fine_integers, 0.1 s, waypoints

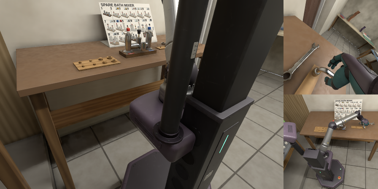R 543 -500 933, 3 0 -100, 1 -100 0, 33, tips 15 23 124, 23 71 125, 6 71 125, -10 40 66, -21 39 59. Base. Camera -275 412 1151, 68 -50 -53, -56 -83 5
54279,-50019,93323,31384,176,548,3329,1524,2286,12392,2347,7119,12509,619,7110,12502,-955,4033,6557,-2127,3892,5934,0,0,0

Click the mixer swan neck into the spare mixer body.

54327,-50057,92875,31370,192,535,3372,1536,2253,12398,2345,7139,12512,617,7195,12496,-955,4034,6564,-2109,3894,5944,-1,63,-1
